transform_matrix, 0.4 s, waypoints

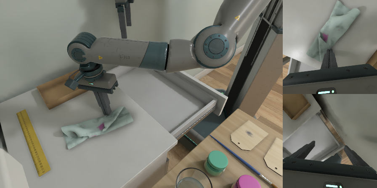R 599 64 911, 0 0 -100, 0 -100 0, 128. L 618 474 775, -8 3 -100, 97 -23 -8, 1. Camera 425 882 1268, 10 -71 -69, -99 -11 -4
right matrix: 1.000 0.000 -0.002 0.599 0.000 -1.000 -0.002 0.064 -0.002 0.002 -1.000 0.911; gripper: 0.128
left matrix: 0.231 0.970 -0.078 0.618 0.973 -0.230 0.026 0.474 0.007 -0.082 -0.997 0.775; gripper: 0.001

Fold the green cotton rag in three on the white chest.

right matrix: 1.000 0.000 -0.001 0.599 0.000 -1.000 -0.001 0.064 -0.001 0.001 -1.000 0.910
left matrix: 0.231 0.965 0.126 0.600 0.973 -0.229 -0.027 0.479 0.003 0.129 -0.992 0.790; gripper: 0.000
